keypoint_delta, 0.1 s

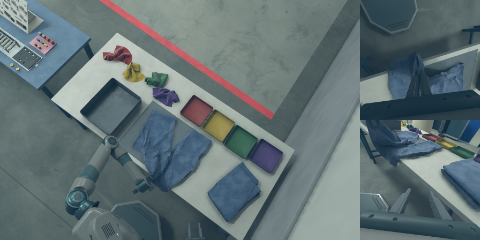R 207 2109 -40, -1 64 77, 100 -6 6, 60. L -122 2028 281, 8 95 31, -74 -15 66, 5. Base. Camera 2976, 5 94 34, 100 -5 0

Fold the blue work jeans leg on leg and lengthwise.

R500500500 L540519467479488523480498514 B500500500
